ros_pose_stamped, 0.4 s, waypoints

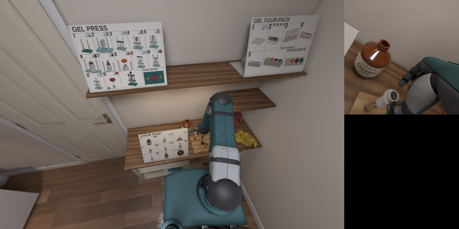R 570 -78 983, 0 0 -100, 98 -18 0, 23, tips 15 20 125, 15 73 125, 6 44 74. Base. Camera 16 171 1912, 63 -1 -78, -2 -100 0
pose: {position: {x: 0.5701, y: -0.0779, z: 0.9828}, orientation: {x: -0.768, y: -0.640, z: 0.000, w: 0.001}}
gripper: {position: 0.0234}
thumb: {thumb_x: 0.0152, thumb_y: 0.0200, thumb_z: 0.1245}
index: {index_x: 0.0155, index_y: 0.0732, index_z: 0.1251}
middle: {middle_x: 0.0063, middle_y: 0.0436, middle_z: 0.0742}
base: {forward: 0.0000, left: 0.0000, turn_left: 0.000}

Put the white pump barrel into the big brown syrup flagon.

pose: {position: {x: 0.5687, y: -0.0784, z: 0.9686}, orientation: {x: -0.768, y: -0.640, z: -0.001, w: 0.001}}
gripper: {position: 0.0229}
thumb: {thumb_x: 0.0149, thumb_y: 0.0200, thumb_z: 0.1239}
index: {index_x: 0.0153, index_y: 0.0734, index_z: 0.1251}
middle: {middle_x: 0.0063, middle_y: 0.0436, middle_z: 0.0743}
